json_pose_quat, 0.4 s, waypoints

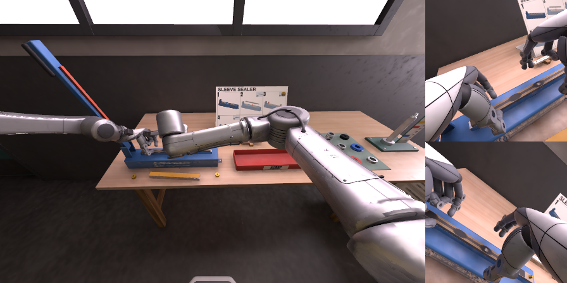R 631 152 112, 7 1 -100, 100 2 7, 78, tips 11 3 134, 25 100 136, 7 95 135, -11 43 71. L 626 274 93, -4 -37 -93, -99 11 0, 15, tips 16 -29 122, 18 -72 123, 7 -47 80, -11 -43 71. Base. Head 0 40. Camera 141 3 550, 76 0 -65, 0 -100 0
{"right": {"position": [0.631, 0.152, 0.112], "rotation": [0.022, 0.699, 0.714, 0.026], "gripper": 0.078, "thumb": [0.011, 0.003, 0.134], "index": [0.025, 0.100, 0.136], "middle": [0.007, 0.095, 0.135], "ring": [-0.011, 0.043, 0.071]}, "left": {"position": [0.626, 0.274, 0.093], "rotation": [0.140, 0.654, -0.732, 0.127], "gripper": 0.015, "thumb": [0.016, -0.029, 0.122], "index": [0.018, -0.072, 0.123], "middle": [0.007, -0.047, 0.080], "ring": [-0.011, -0.043, 0.071]}, "base": [0.000, 0.000, 0.000], "head": [-0.001, 0.698]}

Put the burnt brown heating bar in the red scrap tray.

{"right": {"position": [0.631, 0.152, 0.097], "gripper": 0.048, "thumb": [0.014, 0.019, 0.134], "index": [0.025, 0.082, 0.135], "middle": [0.007, 0.077, 0.136]}, "left": {"position": [0.627, 0.274, 0.083], "rotation": [0.139, 0.655, -0.732, 0.128], "thumb": [0.016, -0.028, 0.122], "index": [0.017, -0.073, 0.123], "middle": [0.007, -0.047, 0.079], "ring": [-0.011, -0.044, 0.070]}}
